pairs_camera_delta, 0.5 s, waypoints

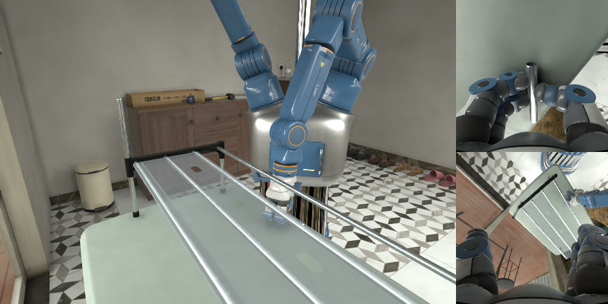R -163 -388 601, 2 95 32, 97 6 -22, 115, tips 0 -72 116, 15 70 117, -15 70 117. L 136 167 700, -5 97 22, 53 -16 83, 4, tips 0 14 103, 15 -13 108, -15 -14 108. Camera 1141, -2 -95 -32

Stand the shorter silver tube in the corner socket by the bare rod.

R: position x=+0 y=+0 z=+0 index index_x=+0 index_y=+0 index_z=+0 | L: position x=+3 y=-11 z=-2 rotation rx=+0.1 ry=+0.1 rz=-0.1 grip=-4 thumb thumb_x=+0 thumb_y=-5 thumb_z=-2 index index_x=+0 index_y=+9 index_z=-5 middle middle_x=+0 middle_y=+7 middle_z=-4
